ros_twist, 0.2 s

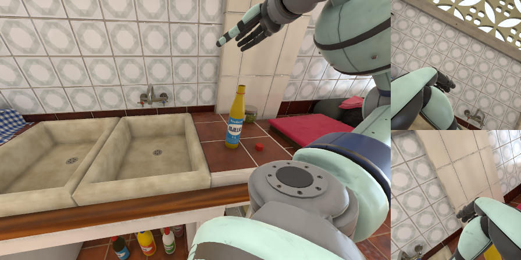R 282 -494 1283, 85 -5 -53, -2 -100 7, 96, tips 15 -12 123, 21 106 124, 4 106 125, -13 107 122. L 550 79 1181, -9 -96 -25, -89 20 -42, 96, tips 15 12 123, 21 -106 124, 4 -106 125, -13 -107 122. Camera 100 -73 1273, 49 -70 -52, -81 -58 1

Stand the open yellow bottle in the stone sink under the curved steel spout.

right_twist: {linear: {x: -0.155, y: -0.066, z: -0.157}, angular: {x: 0.08, y: 0.25, z: -0.05}}
right_gripper: {position: 0.096}
right_thumb: {thumb_x: 0.000, thumb_y: 0.000, thumb_z: 0.000}
right_index: {index_x: 0.000, index_y: 0.000, index_z: 0.000}
right_middle: {middle_x: 0.000, middle_y: 0.000, middle_z: 0.000}
right_ring: {ring_x: 0.000, ring_y: 0.000, ring_z: 0.000}
left_twist: {linear: {x: 0.000, y: 0.000, z: 0.000}, angular: {x: 0.00, y: 0.00, z: 0.00}}
left_gripper: {position: 0.096}
left_thumb: {thumb_x: 0.000, thumb_y: 0.000, thumb_z: 0.000}
left_index: {index_x: 0.000, index_y: 0.000, index_z: 0.000}
left_middle: {middle_x: 0.000, middle_y: 0.000, middle_z: 0.000}
left_ring: {ring_x: 0.000, ring_y: 0.000, ring_z: 0.000}
